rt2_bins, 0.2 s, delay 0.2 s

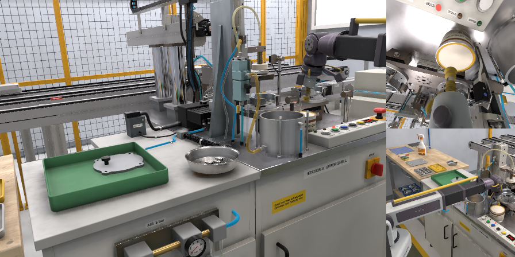R 497 -609 127, 15 -20 -97, 26 95 -16, 40. Camera 577 538 338, 26 -93 -26, -96 -26 -6

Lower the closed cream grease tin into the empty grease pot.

0 130 126 117 142 138 110 0
